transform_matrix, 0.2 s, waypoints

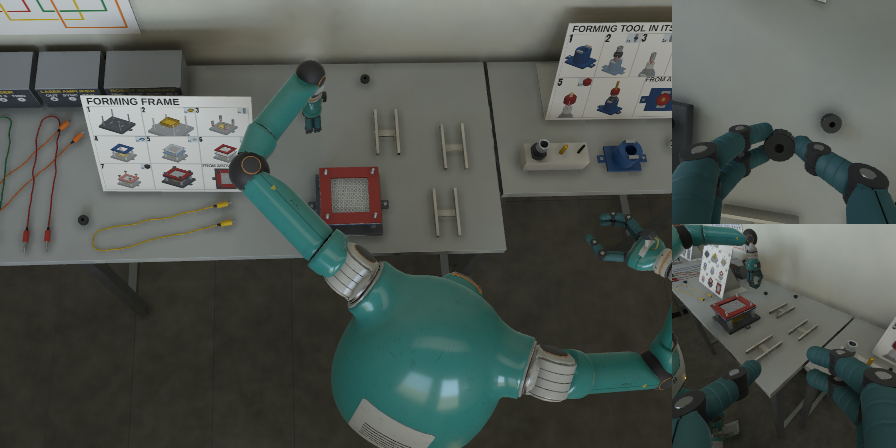R 400 -216 321, 23 86 -45, 97 -24 4, 40, tips 0 -29 146, 12 28 146, -12 28 146. L 434 552 89, 0 0 -100, 77 64 0, 17, tips 0 16 145, 12 -18 146, -12 -19 146. Base. Camera -351 137 1784, 31 12 -94, 47 -88 4
right matrix: 0.071 0.971 0.229 0.400 0.448 -0.237 0.862 -0.216 0.891 0.041 -0.452 0.321; gripper: 0.040; thumb: 0.000 -0.029 0.146; index: 0.012 0.028 0.146; middle: -0.012 0.028 0.146
left matrix: -0.636 0.772 0.000 0.434 0.772 0.636 -0.001 0.552 -0.001 -0.001 -1.000 0.089; gripper: 0.017; thumb: 0.000 0.016 0.145; index: 0.012 -0.018 0.146; middle: -0.012 -0.019 0.146
base: 0.000 0.000 0.000

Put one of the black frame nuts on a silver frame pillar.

right matrix: 0.071 0.971 0.230 0.399 0.448 -0.237 0.862 -0.217 0.891 0.042 -0.452 0.321
left matrix: -0.891 0.455 -0.005 0.415 0.455 0.890 -0.009 0.524 0.000 -0.010 -1.000 0.099; gripper: 0.002; thumb: 0.000 -0.004 0.135; index: 0.012 0.000 0.140; middle: -0.012 -0.002 0.140
